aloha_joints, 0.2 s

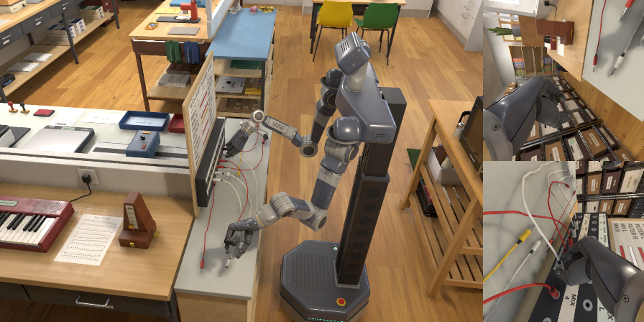R joints -5 20 7 96 38 -76 -104, 561 -104 104, 70 -1 -71, 2 100 0, 2, tips 17 35 124, 16 59 125, 7 45 63, -10 43 56, -22 42 51. L joints 52 29 0 103 25 -80 -81, 444 562 186, 25 66 -71, -93 36 0, 12, tips 15 -27 124, 15 -67 125, 6 -43 74, -10 -40 66, -22 -39 60. Torso joints 664. Base. Camera 316 1390 1222, 9 -79 -61, -99 -11 -1
[0.905, 0.498, 0.001, 1.793, 0.429, -1.404, -1.417, 0.13, 0.015, -0.027, 0.124, 0.015, -0.067, 0.125, 0.006, -0.043, 0.074, -0.010, -0.040, 0.066, -0.022, -0.039, 0.060, -0.080, 0.341, 0.123, 1.675, 0.657, -1.323, -1.808, 0.02, 0.017, 0.035, 0.124, 0.016, 0.059, 0.125, 0.007, 0.045, 0.063, -0.010, 0.043, 0.056, -0.022, 0.042, 0.051, 0.664, 0.000, 0.000, 0.000]

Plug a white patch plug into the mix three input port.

[0.905, 0.497, 0.001, 1.794, 0.430, -1.405, -1.418, 0.13, 0.015, -0.028, 0.124, 0.015, -0.066, 0.125, 0.006, -0.043, 0.074, -0.010, -0.040, 0.066, -0.022, -0.039, 0.060, -0.080, 0.344, 0.123, 1.672, 0.657, -1.317, -1.810, 0.06, 0.017, 0.032, 0.124, 0.016, 0.062, 0.125, 0.007, 0.045, 0.063, -0.011, 0.043, 0.056, -0.022, 0.042, 0.051, 0.664, 0.000, 0.000, 0.000]
